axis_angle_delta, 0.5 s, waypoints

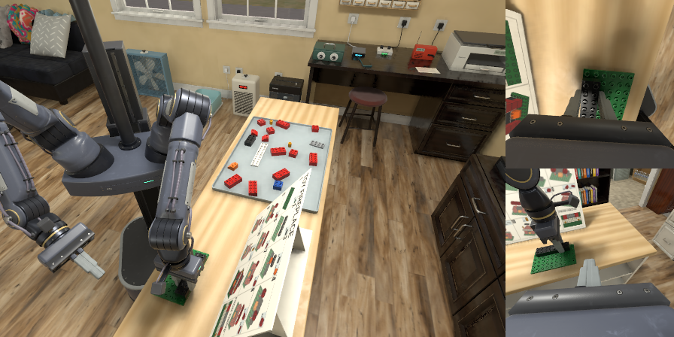R 577 -46 127, 61 59 -53, 69 -72 0, 0. L 609 142 26, 1 0 -100, -58 -81 0, 31. Base. Camera 1012 209 765, -72 22 -66, 29 96 0

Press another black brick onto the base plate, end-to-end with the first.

right position: 0.1 0.0 0.0; rotation: -0.61 0.80 0.01 0.1; gripper: 0.1
left position: 0.0 0.0 -1.6; rotation: 0.33 0.87 -0.37 0.3; gripper: 0.0
base: 0.0 0.0 0.0
